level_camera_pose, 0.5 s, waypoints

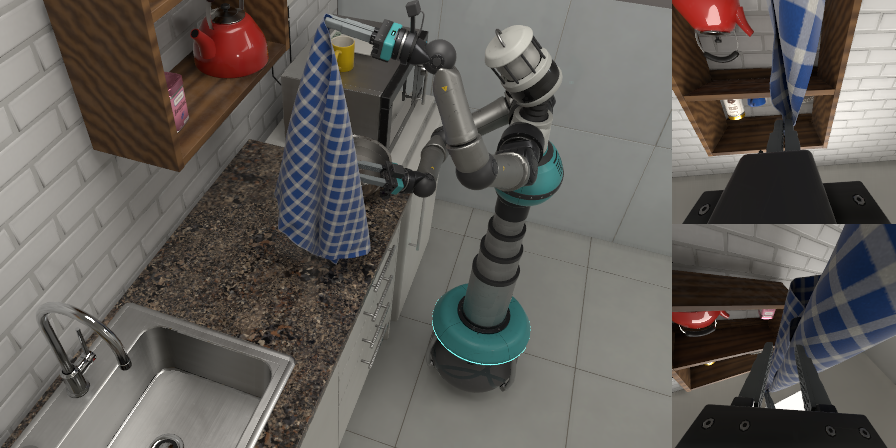R 50 1024 1254, -86 -45 -25, 16 23 -96, 32. L -7 585 1188, -94 -18 29, -31 7 -95, 2. Camera 2241, 0 70 72, 100 0 0
R512756563414455475516523404032 L498646547406482529469507405002

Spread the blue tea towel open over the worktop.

R502751562415459468524524406032 L498646547406481529469507405000
